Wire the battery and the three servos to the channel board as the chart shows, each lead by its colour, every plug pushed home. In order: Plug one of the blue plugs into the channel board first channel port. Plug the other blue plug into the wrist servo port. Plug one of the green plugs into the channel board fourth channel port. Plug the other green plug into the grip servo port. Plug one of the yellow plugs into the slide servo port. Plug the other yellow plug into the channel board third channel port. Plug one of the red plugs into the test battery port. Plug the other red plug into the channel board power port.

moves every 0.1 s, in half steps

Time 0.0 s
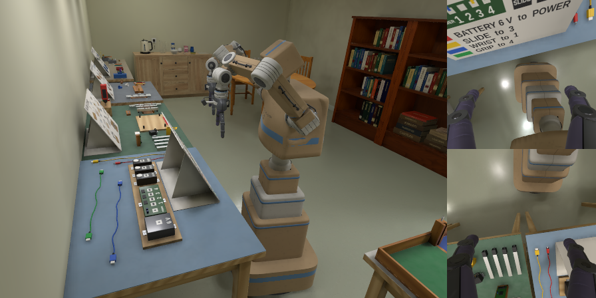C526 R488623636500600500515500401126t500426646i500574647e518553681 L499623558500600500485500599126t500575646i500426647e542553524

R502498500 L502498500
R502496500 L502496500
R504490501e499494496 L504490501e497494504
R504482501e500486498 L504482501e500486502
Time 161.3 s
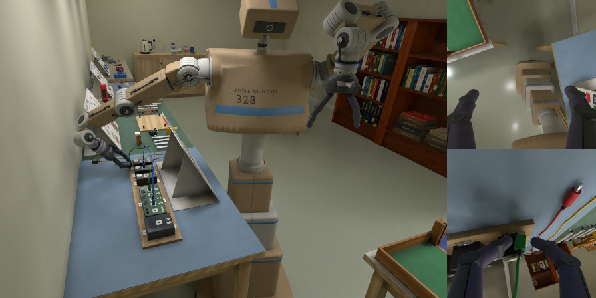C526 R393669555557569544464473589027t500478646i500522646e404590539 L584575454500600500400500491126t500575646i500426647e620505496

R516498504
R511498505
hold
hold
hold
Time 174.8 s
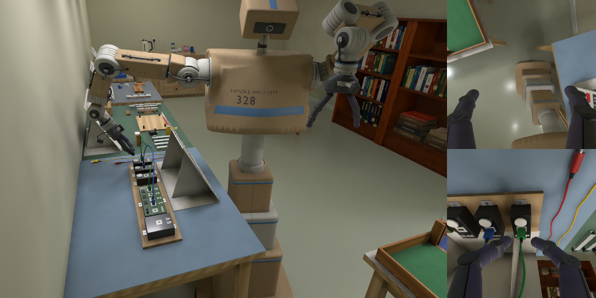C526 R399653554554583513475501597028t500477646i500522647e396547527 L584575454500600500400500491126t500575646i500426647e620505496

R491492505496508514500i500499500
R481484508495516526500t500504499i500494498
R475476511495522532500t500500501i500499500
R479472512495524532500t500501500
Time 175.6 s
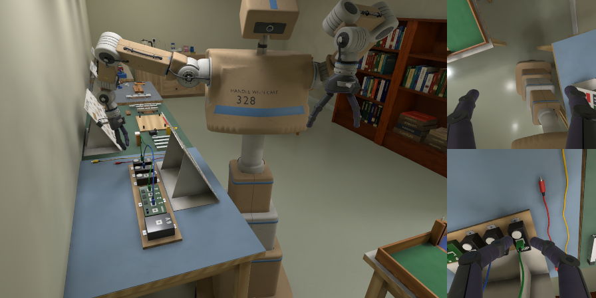C526 R391647557523597500502500600025t500479646i500521647e398536528 L584575454500600500400500491126t500575646i500426647e620505496

R494486517501528526500
R496488520503530525500
R500490522504532523500
R502492522504532521500
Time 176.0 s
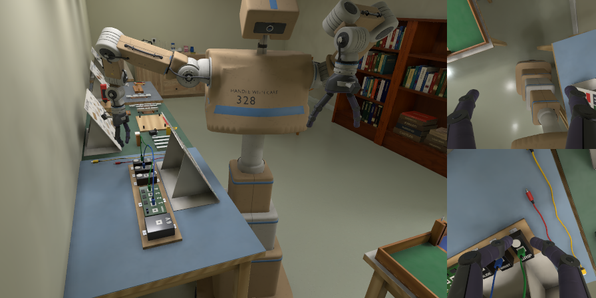C526 R389645561505600499523500597025t500479646i500521647e399533529 L584575454500600500400500491126t500575646i500426647e620505496

R504494523506532519500
R506496523506532517500
R507496525506534517500
R507496527506536515500
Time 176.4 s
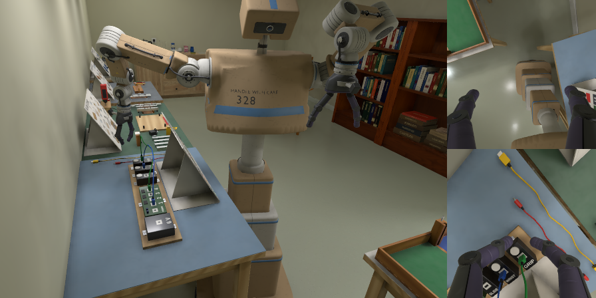C526 R389645565493600503545500589025t500479646i500521647e400532529 L584575454500600500400500491126t500575646i500426647e620505496

R509494527509536513500
R511496527509536513500
R513496528509536511500
R513498528509536511500
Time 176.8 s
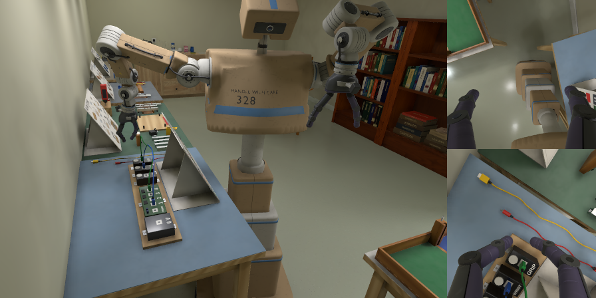C526 R390644571486598512566501575025t500479646i500521647e400532529 L584575454500600500400500491126t500575646i500426647e620505496

R513498528509536509500
R513498526509536509500
R515498526511536507500
R513498524511536507500
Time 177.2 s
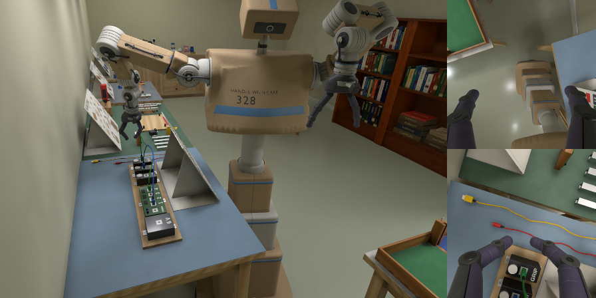C526 R393644576484596522583501556025t500479646i500521647e400532528 L584575454500600500400500491126t500575646i500426647e620505496

R515496524511538505500
R518498522511538505500
R520498522511538505500
R520500520512536503500
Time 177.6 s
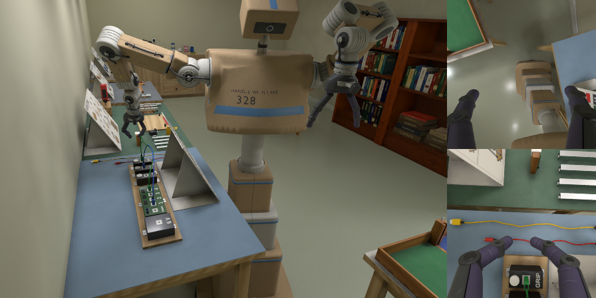C526 R396644581488593534595501532025t500479646i500521647e400532527 L584575454500600500400500491126t500575646i500426647e620505496

R520502520510536501500
R522502523510538501500
R524502523510538501500
R526502521510536501500
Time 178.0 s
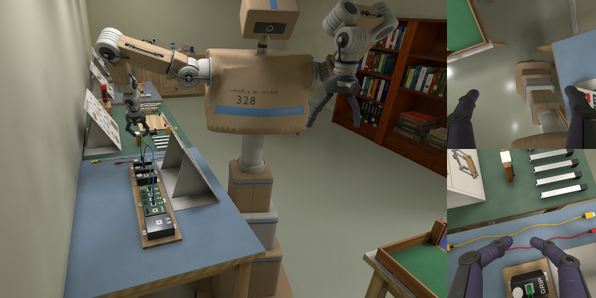C526 R400645585497591542600501506025t500479646i500521647e400534526 L584575454500600500400500491126t500575646i500426647e620505496

R530504521510536499500
R532506522510538499500
R532508524510538499500
R531510526508538499500
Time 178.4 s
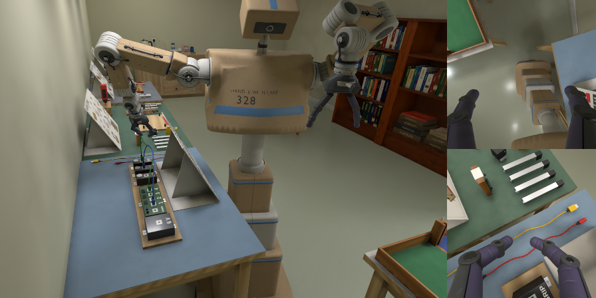C526 R406647589509587548598501480025t500479646i500521647e398537526 L584575454500600500400500491126t500575646i500426647e620505496

R533510526508538497500
R538512524508538497500
R538512522509538495500
R536512520507538495500
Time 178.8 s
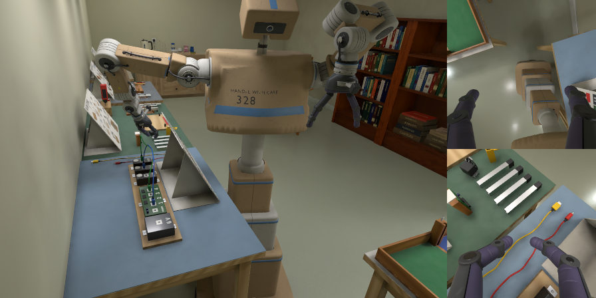C526 R414649594524584548589501454025t500479646i500521647e397543528 L584575454500600500400500491126t500575646i500426647e620505496

R536514520507538495500
R536514520507536495500
R540516523507538495500
R542518523507538495500
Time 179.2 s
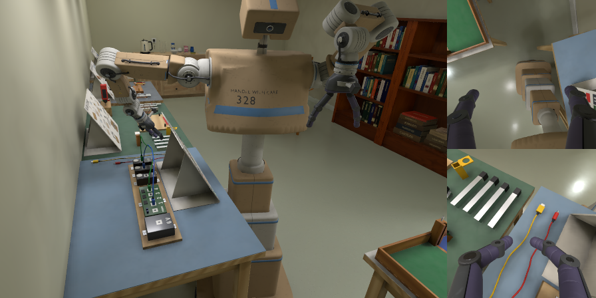C526 R421653598540581544574501432025t500479646i500521647e396552530 L584575454500600500400500491126t500575646i500426647e620505496

R544522523505538494500
R546526523505538494500
R548528523503538494500
R548526525503536494500
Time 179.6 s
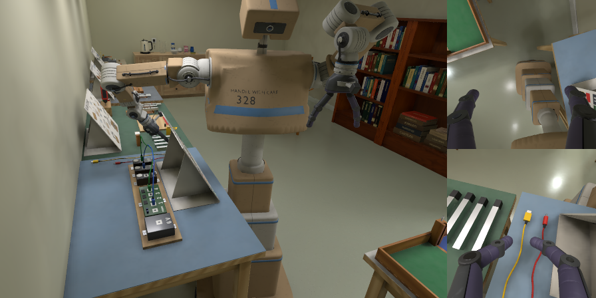C526 R431658602554577534553501415025t500479646i500521647e396566535 L584575454500600500400500491126t500575646i500426647e620505496

R542518523503530494500
R532510516502522496500
R519504508500514498500
hold
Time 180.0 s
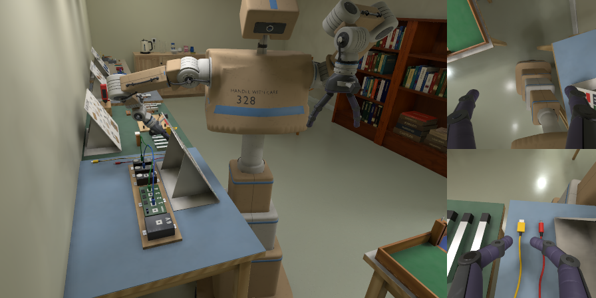C526 R438661605562574526538501407025t500479646i500521647e398576541 L584575454500600500400500491126t500575646i500426647e620505496

hold
hold
hold
hold
R517516510500500498500
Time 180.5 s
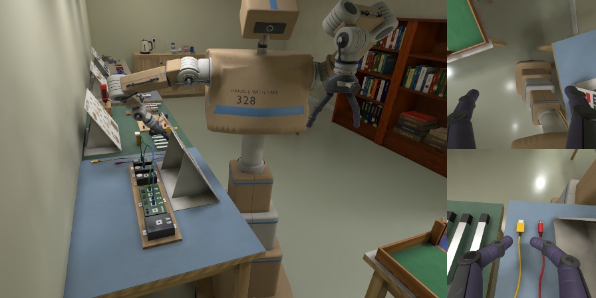C526 R438661605562575525537501407025t500479646i500521647e398576541 L584575454500600500400500491126t500575646i500426647e619505496

R532534518502502496500
R542542521503502494500
R538538520503502494500
R532534516501502494500
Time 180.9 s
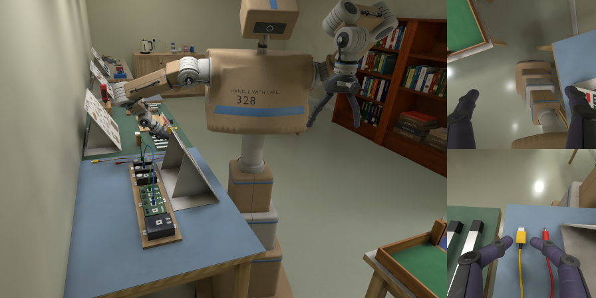C526 R446670609565571525536500407025t500479646i500521647e402584545 L584575454500600500400500491126t500575646i500426647e620505496

R525526513500502496500
R513512508
R506502505
hold
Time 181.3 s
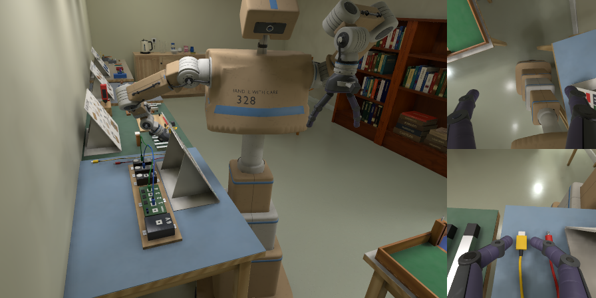C526 R448672610567570525535500406025t500479646i500521647e404588548 L584575454500600500400500491126t500575646i500426647e619505496

R502498502
R502500502
R502506502
R502512500
R502514500
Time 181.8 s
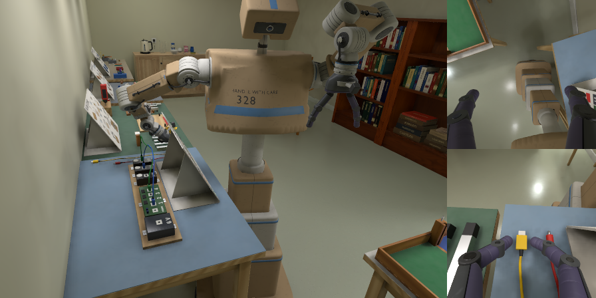C526 R448674610567570525535500406025t500479646i500521647e404588548 L584575454500600500400500491126t500575646i500426647e619505496

R502514500
R502510502
R502508502
R502506502
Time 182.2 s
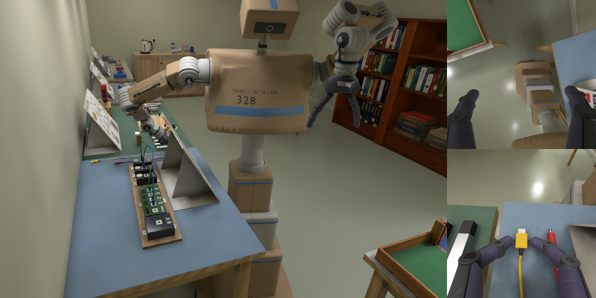C526 R448676610567570525535500406025t500479645i500521647e405590549 L584575454500600500400500491126t500575646i500426647e619505496

Rt500499501
hold
hold
Rt500504501i500495500
hold
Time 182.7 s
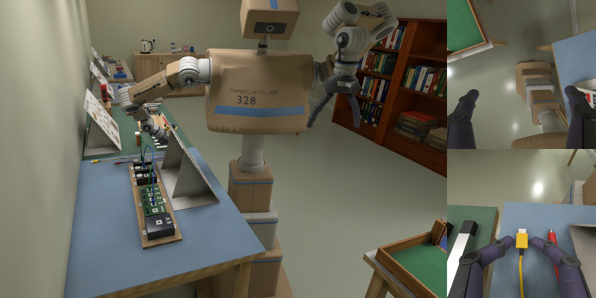C526 R448676610567570526535500406025t500480646i500522647e405590549 L584575454500600500400500491126t500575646i500426647e619505496

Rt500504500
Rt500506500i500495500
Ri500495500
Rt500505500i500495500
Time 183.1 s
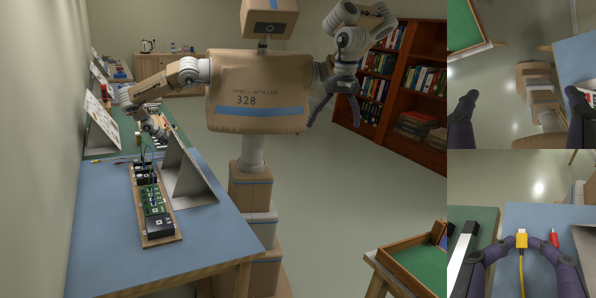C526 R448675610567570526535501406016t500484647i500516647e405590549 L584575454500600500400500491126t500575646i500426647e619505496

Rt500504498i500495498
Rt500512495i500485493
Rt500519491i500475488
R504506496t500521490i500474487
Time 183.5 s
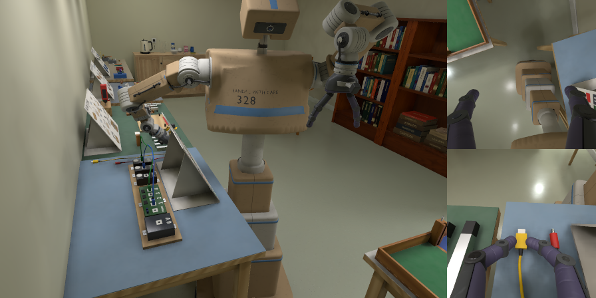C526 R448676611567570526535501406012t500485646i500514646e405590549 L584575454500600500400500491126t500575646i500426647e619505496

hold
R504502496t500518492i500477489
R504494496t500517493i500479490
R500482498t500516493i500480491
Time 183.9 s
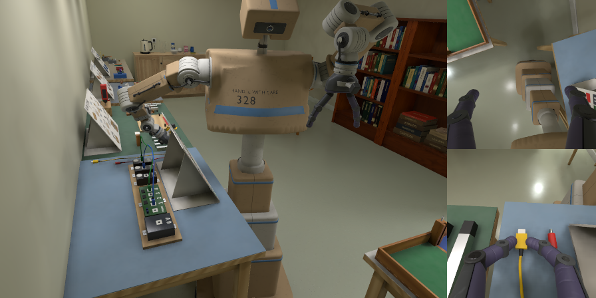C526 R448675610566570525535500406012t500485646i500514646e405589549 L584575454500600500400500491126t500575646i500426647e619505496

R496464500t500513495i500484493
R496464500t500508497i500491497
Rt500506498i500493498
hold
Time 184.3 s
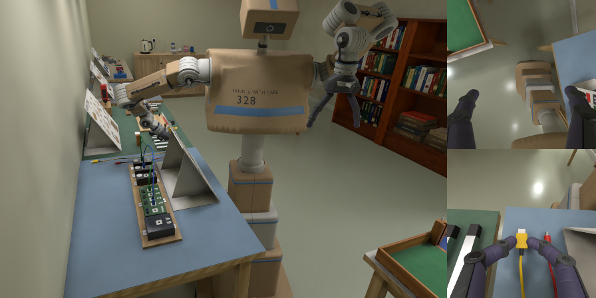C526 R447670609566570525535500406013t500485646i500515646e403586547 L584575454500600500400500491126t500575646i500426647e619505496

R502498502i500492497
hold
R492480497500498502500
R475446487497496508500
R458424479495490511500
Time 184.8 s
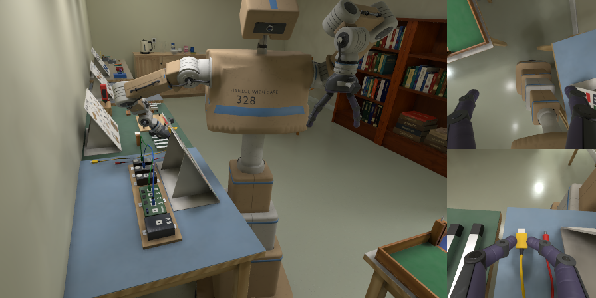C526 R445666608565572526537500407014t500485646i500515646e401582545 L584575454500600500400500491126t500575646i500426647e619505496

R449422474494482513500t500507498i500491497
R453434475493474511500t500508497i500489496
R458444477493470509500t500510496i500487495
R464456482493468509500t500506498i500492497
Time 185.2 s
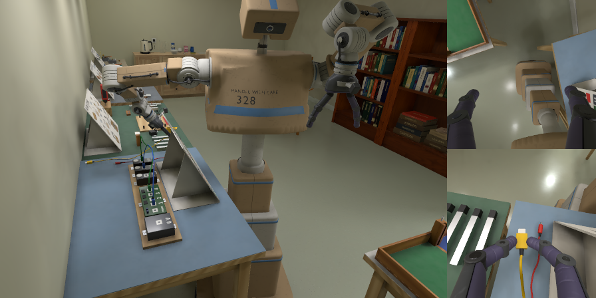C526 R435652603553579532551500414013t500485646i500515646e396564535 L584575454500600500400500491126t500575646i500426647e619505496

R468464482493466509500
R472470483495466508500
R471474485495466506500e505450474
R469478487493464505500
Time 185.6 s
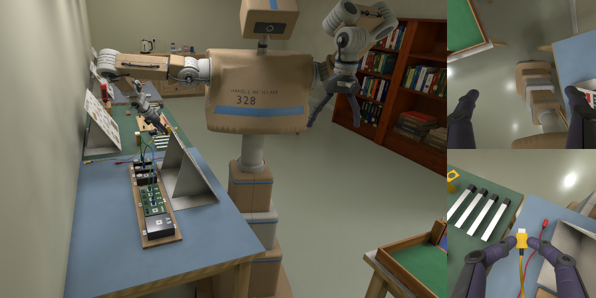C526 R427646599540583540570501429013t500485646i500515646e396550529 L584575454500600500400500491126t500575646i500426647e620505496

R469482489493464505500
R467484486493466505500
R464486484491466505500
R462486482492466503500
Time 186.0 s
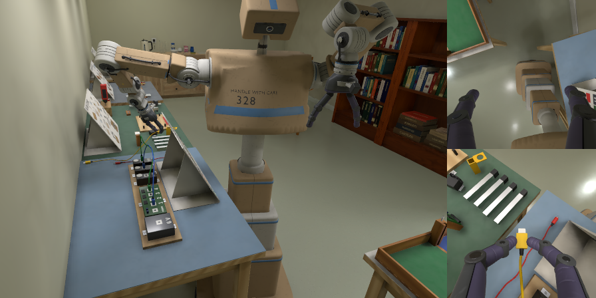C526 R420643596526586544586500449013t500485646i500515646e397543526 L584575454500600500400500491126t500575646i500426647e619505496

R464484484492466503500
R464484484492464503500
R468486482492466503500
R466488482492466503500
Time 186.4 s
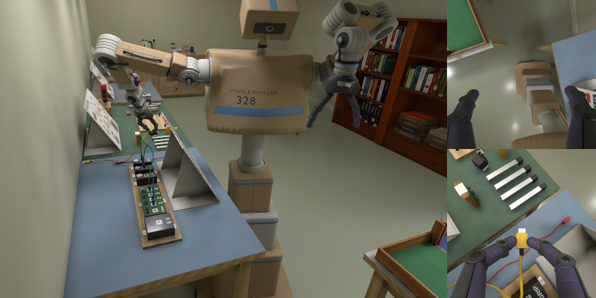C526 R411641592513589544596500472013t500485646i500515646e399538523 L584575454500600500400500491126t500575646i500426647e619505496

R466492484492466503500
R466494484492466501500
R466494484492464501500
R466494484492464501500
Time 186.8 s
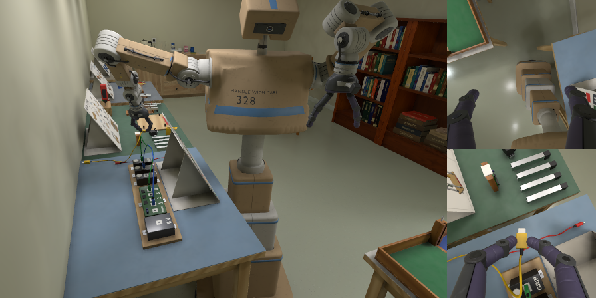C526 R404640588502591541600500496013t500485646i500515646e400535521 L584575454500600500400500491126t500575646i500426647e619505496

R470494483492464501500
R470496481492466501500
R472496481492466499500
R472498483492464499500
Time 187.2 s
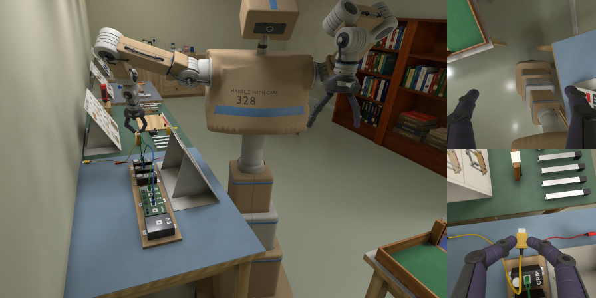C526 R397639583493593535598500521013t500485646i500515646e401533521 L584575454500600500400500491126t500575646i500426647e620505496

R474498483492464499500
R476500483492466497500
R476498483492466497500
R476498481492464497500
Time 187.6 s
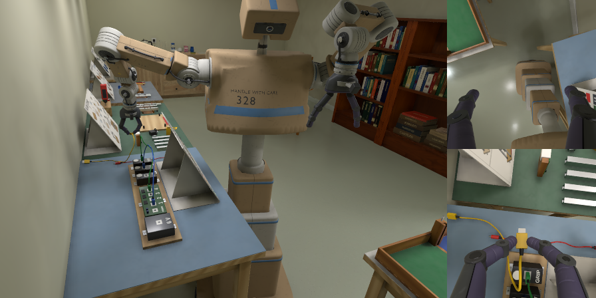C526 R391640579487595528590500544013t500485646i500515646e401533522 L584575454500600500400500491126t500575646i500426647e620505496

R476498479492464497500
R478500479494464497500
R480502480494466497500
R484502482494470497500
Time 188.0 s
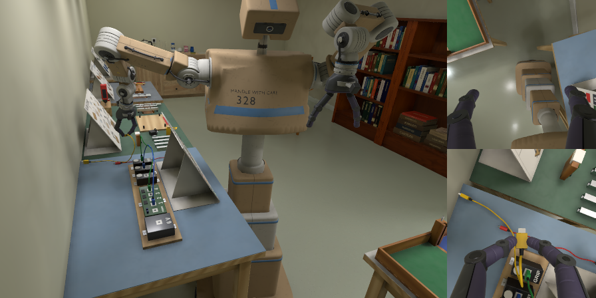C526 R386640574483597520576500565013t500485646i500515646e400533522 L584575454500600500400500491126t500575646i500426647e620505496

R487502487494476497500
R493500493498484498500
hold
R500498502500498500500
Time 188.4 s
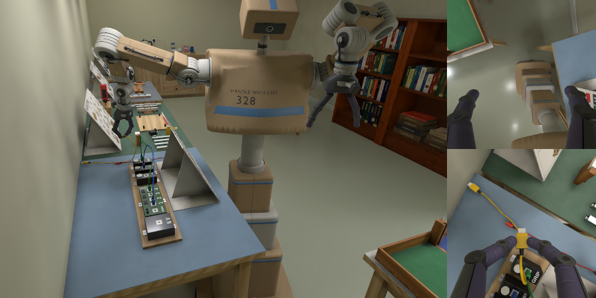C526 R384641572483597516567500574013t500485646i500515646e400533523 L584575454500600500400500491126t500575646i500426647e620505496

hold
hold
hold
hold
hold
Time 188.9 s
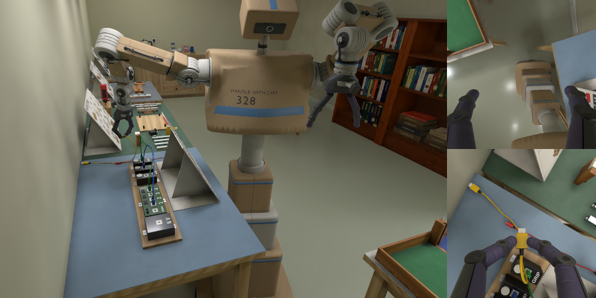C526 R384641572483597516567500574013t500485646i500515646e400533523 L584575454500600500400500491126t500575646i500426647e620505496

B500500504
B500500517
B500500535
B500500552
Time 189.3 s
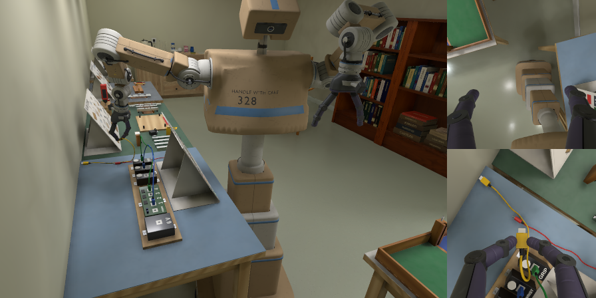C526 R382641562482597515562500578013t500485646i500515646e401533516 L590575457500600500401500485126t500575646i500426647e622505500

B500500562
B500500564
B500500558
B500500546
